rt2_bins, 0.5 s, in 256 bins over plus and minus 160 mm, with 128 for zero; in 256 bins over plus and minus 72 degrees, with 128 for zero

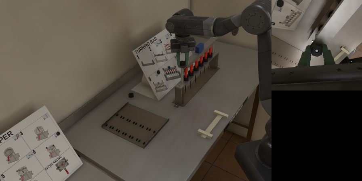R 511 259 233, 0 0 -100, -16 -99 0, 27. Base. Camera -615 655 962, 80 -11 -59, -20 -98 -9

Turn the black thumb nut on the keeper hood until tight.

0 128 128 128 128 128 24 216 128 128 128
